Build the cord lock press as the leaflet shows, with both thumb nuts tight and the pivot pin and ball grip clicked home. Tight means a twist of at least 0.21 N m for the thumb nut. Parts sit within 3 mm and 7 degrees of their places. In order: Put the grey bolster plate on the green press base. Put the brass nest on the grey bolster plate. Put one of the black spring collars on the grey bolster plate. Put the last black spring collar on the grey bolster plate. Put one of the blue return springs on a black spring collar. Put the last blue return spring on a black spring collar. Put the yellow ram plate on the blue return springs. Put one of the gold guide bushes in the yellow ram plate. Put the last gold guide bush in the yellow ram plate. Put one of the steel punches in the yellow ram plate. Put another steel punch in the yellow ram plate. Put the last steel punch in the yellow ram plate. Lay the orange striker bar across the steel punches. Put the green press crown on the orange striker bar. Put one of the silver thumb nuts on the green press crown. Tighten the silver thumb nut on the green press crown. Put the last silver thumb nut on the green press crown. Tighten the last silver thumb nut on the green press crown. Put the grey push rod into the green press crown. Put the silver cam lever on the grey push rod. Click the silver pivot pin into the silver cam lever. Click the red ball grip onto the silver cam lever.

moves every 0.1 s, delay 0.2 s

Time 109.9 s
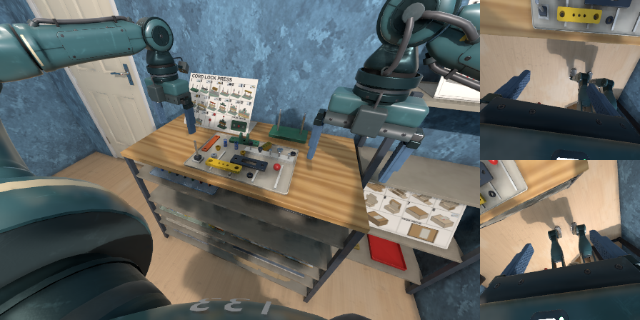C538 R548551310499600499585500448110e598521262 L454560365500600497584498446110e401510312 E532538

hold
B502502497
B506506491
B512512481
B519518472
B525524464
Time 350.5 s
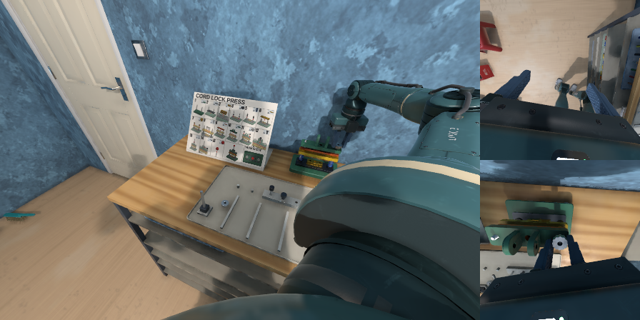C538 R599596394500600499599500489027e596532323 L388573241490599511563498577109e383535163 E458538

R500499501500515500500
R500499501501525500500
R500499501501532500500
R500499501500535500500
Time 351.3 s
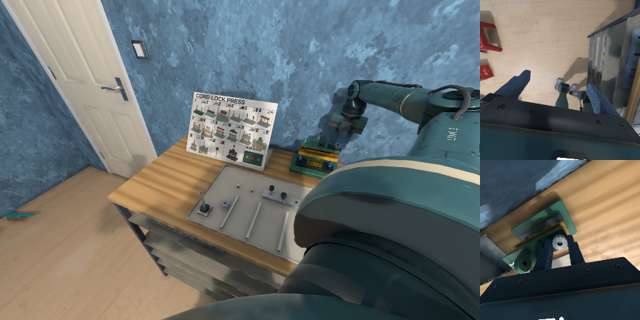C538 R597596395499600499577500436027e596532323 L388573241490599511563498577109e383535163 E458538

R500499500500504500500
hold
hold
R500499500500507500500
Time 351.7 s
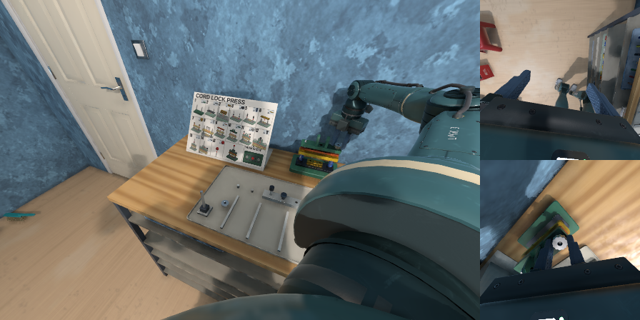C538 R597596395499600500562500422027e596532323 L388573241490599511563498577109e383535163 E458538

R500499500500515500500
R500499500500525500500
R500499500500532500500
R500499501500535500500e498496501
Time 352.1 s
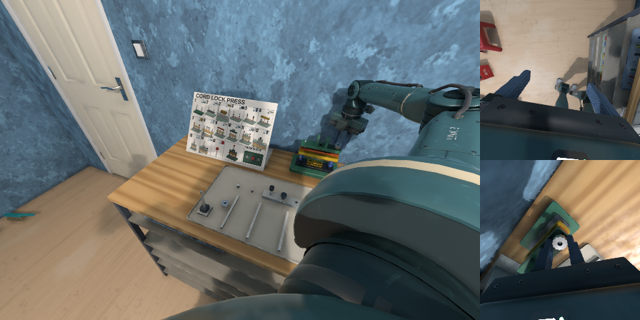C538 R597596395499600500550500413027e596532323 L388573241490599511563498577109e383535163 E458538

R501499501500535500500
R501499501500529500500
R501499501500521500500
R501499501500511500500
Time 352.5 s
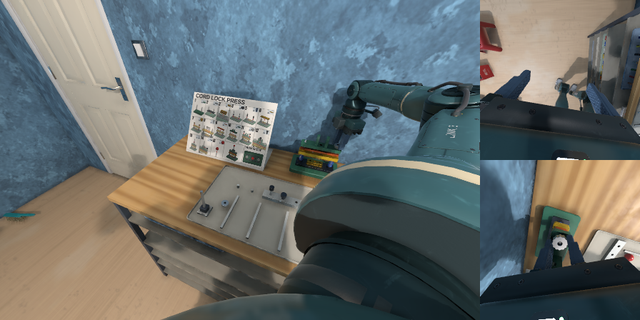C538 R596596396499600500508500400027e596531323 L388573241490599511563498577109e383535163 E458538

hold
hold
R501499500500507500500
R501499500500516500500
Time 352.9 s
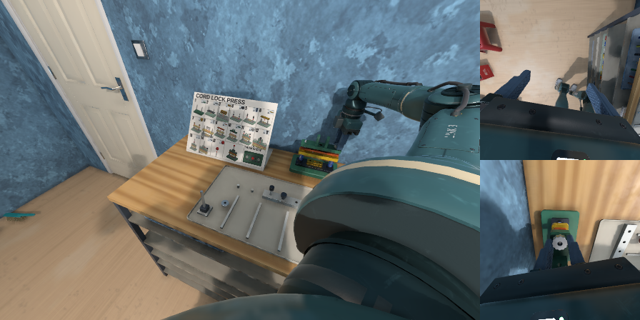C538 R595596397499600500489500401027e595531323 L388573241490599511563498577109e383535163 E458538

R501499500500525500500
R501499500500531500500
R501499500500535500500
R500499500500535500500
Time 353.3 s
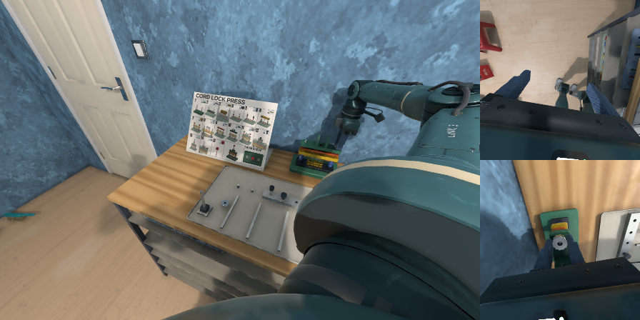C538 R595596397499600501468500405027e596530323 L388573241490599511563498577109e383535163 E458538

R501499500500528500500
R501499500500521500500
R501499500500512500500
hold
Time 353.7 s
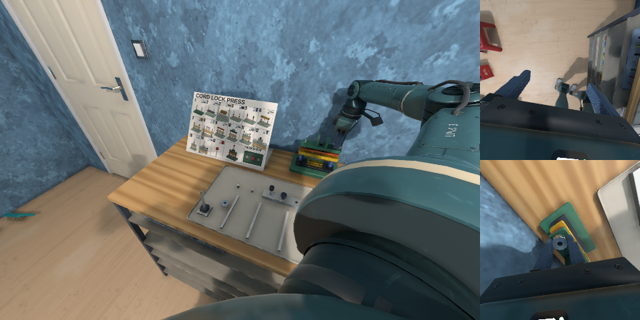C538 R596596399499600501426500433027e595530323 L388573241490599511563498577109e383535163 E458538

hold
R501499500500500500515
R501499500500500500508
hold
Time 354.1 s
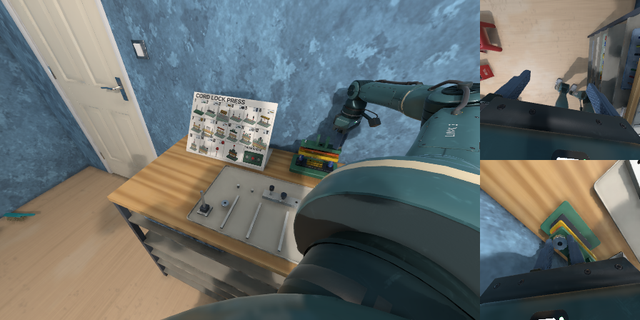C538 R596596399499600501422500438027e595530323 L388573241490599511563498577109e383535163 E458538

R499500500500499500500
R499500500500497500500
R500500500500489500500
R500500499500478500500
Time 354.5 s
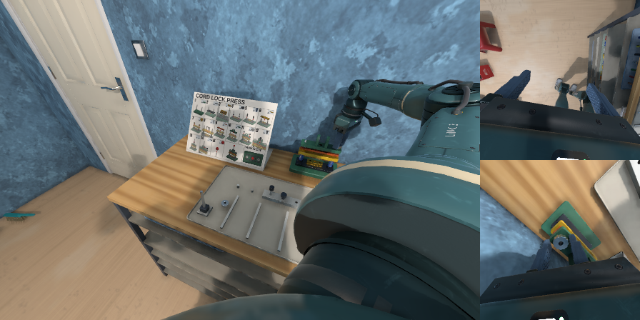C538 R596596399499600501422500438035e595530323 L388573241490599511563498577109e383535163 E458538

R500501499500464500500
R500500500500454500500
R500500500500449500500
R500500500500448500500
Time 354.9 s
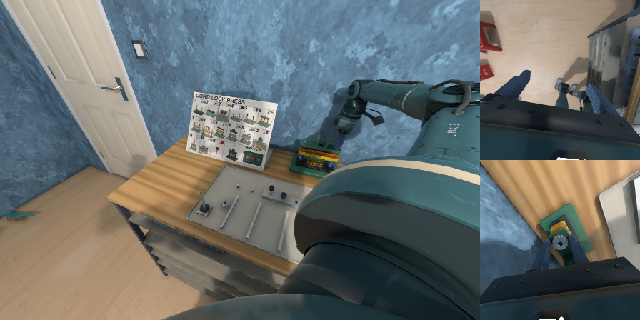C538 R596596398499600501452501413035e596530323 L388573241490599511563498577109e383535163 E458538

R500500500500448499500
R500500500500448500500
R500500500500447500500
R500500500500447500500
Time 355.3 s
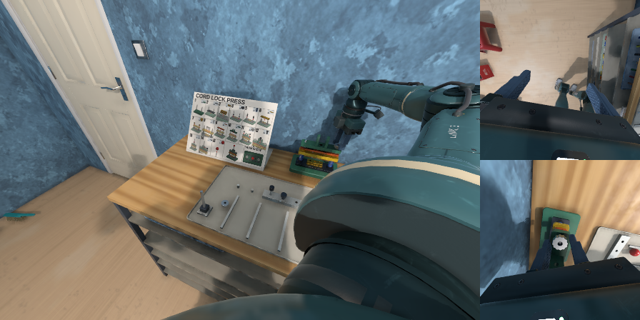C538 R596596396499600501515501401035e596531323 L388573241490599511563498577109e383535163 E458538

R500500500500448499500
R500501500500448499500
R500500500500447500500
R500500500500448500500
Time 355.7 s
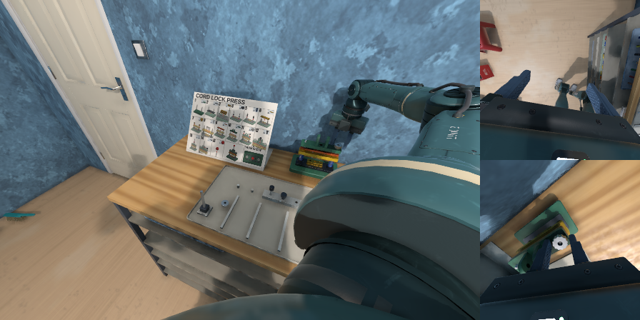C538 R598596395499600500579501439035e596531323 L388573241490599511563498577109e383535163 E458538

R500500500500448500500
R500500500500448500500
R500500500500447500500
R500500500500448499500
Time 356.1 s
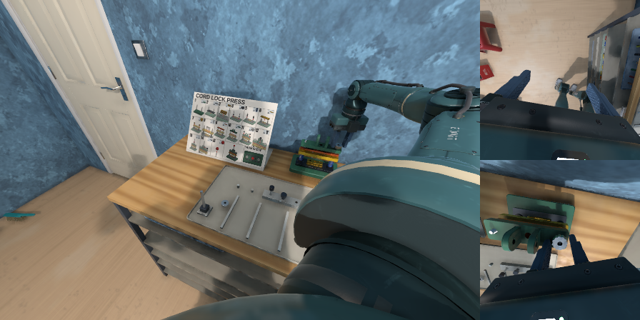C538 R600596395500600499599500511035e596532323 L388573241490599511563498577109e383535163 E458538

R500501500500447499500
R499501500500448500500
R500500500500448500500
R500500500500449500500
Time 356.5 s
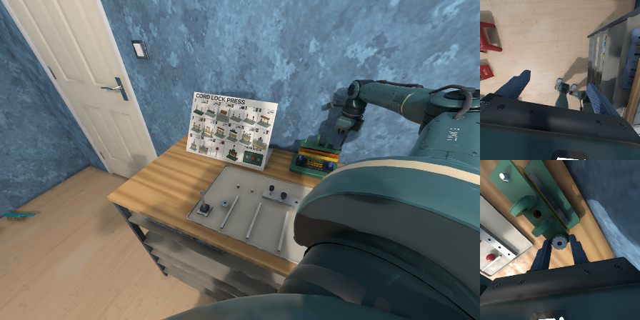C538 R601596397501600499557500582035e596532323 L388573241490599511563498577109e383535163 E458538

R500500500500458500500
R500500500500470500500
R501500500500484500500
hold
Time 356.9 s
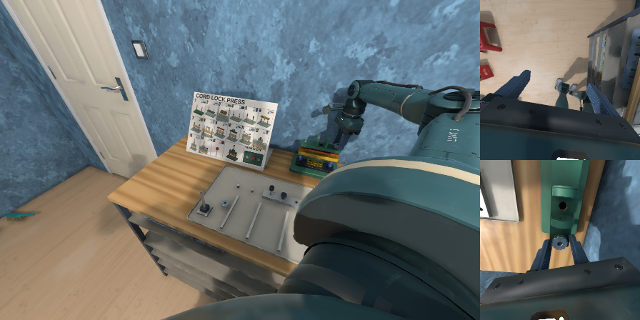C538 R601596399501600500500500600035e596533323 L388573241490599511563498577109e383535163 E458538

R500500500
R499500500500500500465
hold
hold
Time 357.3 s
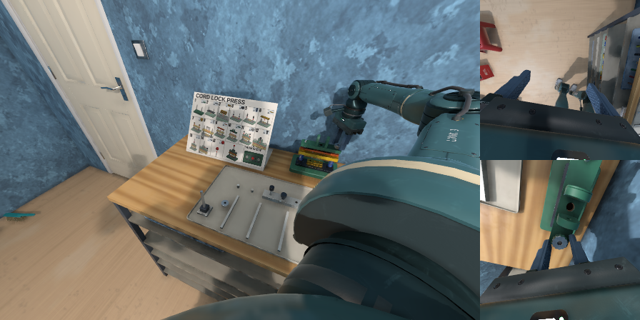C538 R601596399501600500485500599035e596533323 L388573241490599511563498577109e383535163 E458538

hold
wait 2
R501500501500502500500
R500500500500511500500
R500500500500523500500
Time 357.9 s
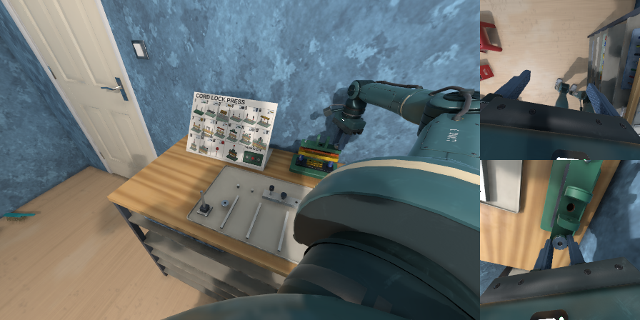C538 R601596399501600500485500599027e596533323 L388573241490599511563498577109e383535163 E458538

R500500500500537500500
R500500501500548500500
R500500501500553500500
R500500501500555500500
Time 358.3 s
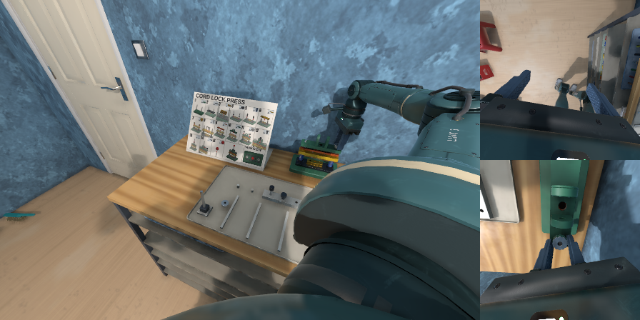C538 R601596398501600500516500599027e596533323 L388573241490599511563498577109e383535163 E458538

R500500501500556500500
R500500500500555500500
R500500500500555500500
R500500499500555500500
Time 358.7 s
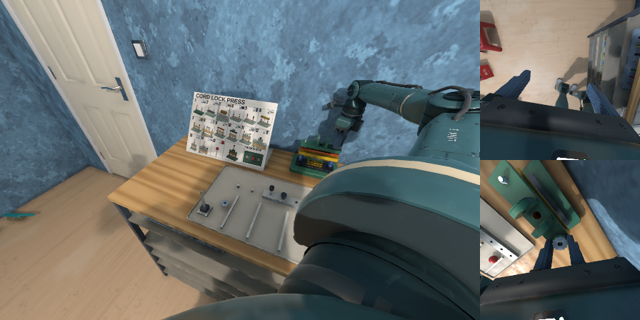C538 R601596396500600499586500552028e596533323 L388573241490599511563498577109e383535163 E458538

R500500500500555501500
R500500499500553500500
R500500500500544500500
R500500500500532500500
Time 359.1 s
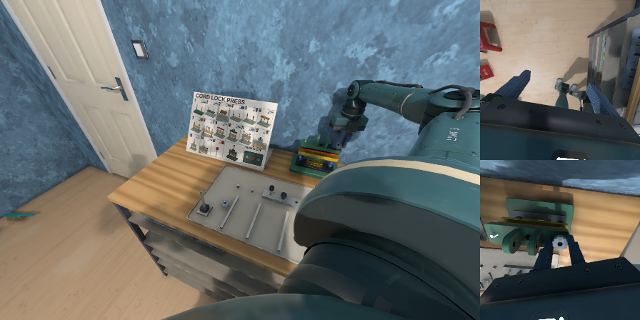C538 R599596395499600499599500486028e596532323 L388573241490599511563498577109e383535163 E458538

R500500500500518500500
R500500500500507500500
hold
hold
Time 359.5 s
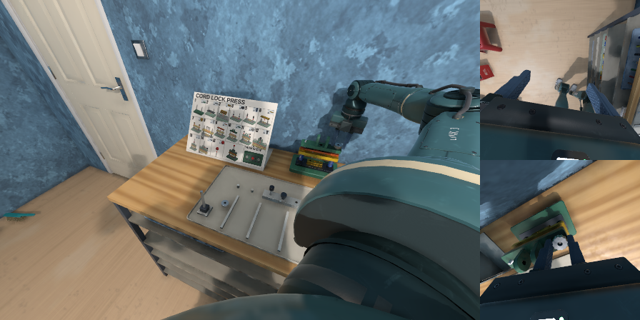C538 R598596394499600500581500442028e596532323 L388573241490599511563498577109e383535163 E458538

hold
hold
R500501501
hold
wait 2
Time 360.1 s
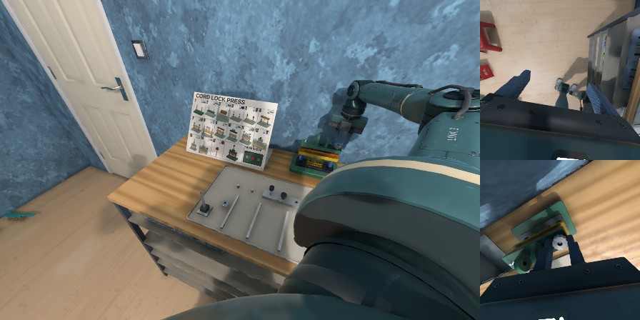C538 R598596395499600499581500441028e596532323 L388573241490599511563498577109e383535163 E458538

R500501501500505500500
R501501501500509500500
R500501500500514500500
R500501500500517500500e499495500
R500501500500519500500
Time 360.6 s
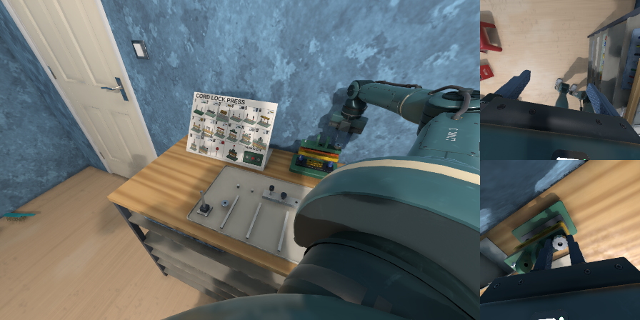C538 R598596395499600499576500435028e596532323 L388573241490599511563498577109e383535163 E458538

R500501501500519500500
R500501501500517500500
R500501500500512501500
R499501500500507501500
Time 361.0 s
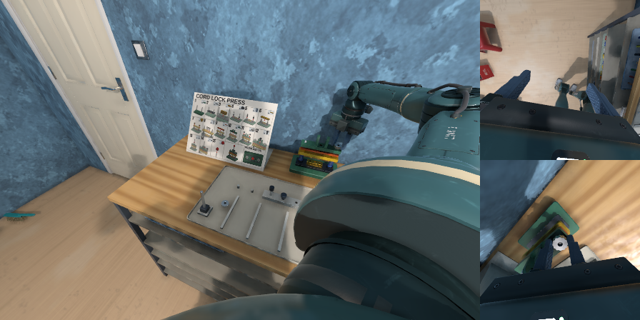C538 R597597395499600500556500417028e596532323 L388573241490599511563498577109e383536163 E458538

R499501501500503500500
hold
hold
R500501501500500500514
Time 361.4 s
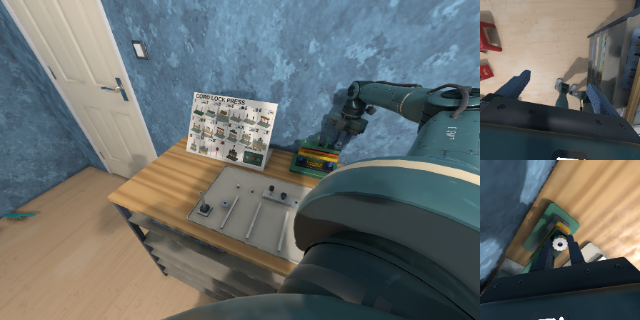C538 R597597395499600500549500413028e595532324 L388573241490599511563498577109e383536163 E458538

R500501501500500500508
R500500500
hold
hold
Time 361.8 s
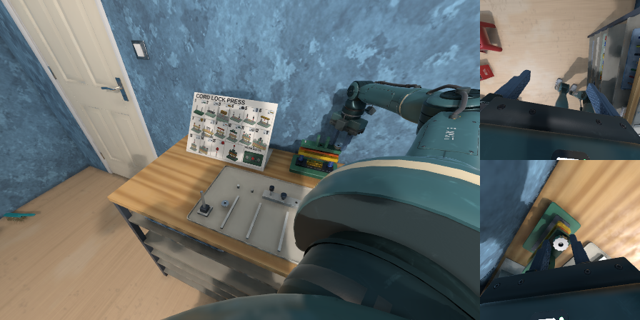C538 R597597395499600500549500413036e596532323 L388573241490599511563498577109e383535163 E458538

hold
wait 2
R500495500
R500490500
R499485499
